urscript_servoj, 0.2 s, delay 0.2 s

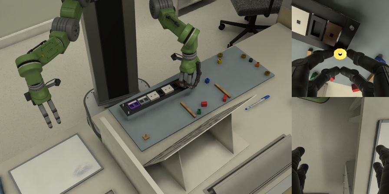R joints 35 -21 74 55 127 139 77, 407 -428 92, 0 0 -100, 97 25 0, 126, tips 18 -74 147, 18 74 147, -18 74 147, -18 -74 147. L joints -3 -29 71 64 39 -124 -14, 474 194 68, 12 7 -99, -51 86 -1, 21, tips 18 18 146, 18 -19 146, -18 -8 144, -18 7 144. Torso joints 674. Base. Camera 1370 -361 1129, -63 24 -74, 37 93 -2
servoj([0.6166, -0.3627, 1.2985, 0.9546, 2.2213, 2.4178, 1.3453]) # right
rq_move(0) # right
set_thumb([0.018, -0.074, 0.147]) # right
set_index([0.018, 0.074, 0.147]) # right
set_middle([-0.018, 0.074, 0.147]) # right
set_ring([-0.018, -0.074, 0.147]) # right
servoj([-0.0542, -0.4996, 1.2413, 1.1246, 0.6840, -2.1700, -0.2400]) # left
rq_move(213) # left
set_thumb([0.018, 0.018, 0.146]) # left
set_index([0.018, -0.019, 0.146]) # left
set_middle([-0.018, -0.008, 0.144]) # left
set_ring([-0.018, 0.007, 0.144]) # left
set_torso([0.674])
set_base([0.000, 0.000, 0.0000])

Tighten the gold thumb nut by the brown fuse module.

servoj([0.6164, -0.3628, 1.3004, 0.9532, 2.2216, 2.4179, 1.3458]) # right
servoj([-0.0771, -0.5173, 1.4219, 0.8784, 0.6529, -2.2270, 0.7842]) # left
rq_move(209) # left
set_middle([-0.018, -0.012, 0.145]) # left
set_ring([-0.018, 0.012, 0.145]) # left
set_base([0.000, 0.000, -0.0001])
